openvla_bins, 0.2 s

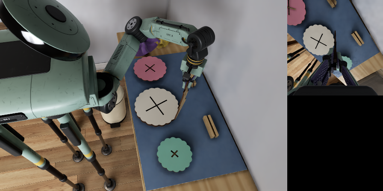R 193 -53 889, 0 56 83, 87 41 -27, 5. Base. Camera 999, 0 -57 -82

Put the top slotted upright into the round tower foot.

112 121 133 128 139 142 0 128 128 128
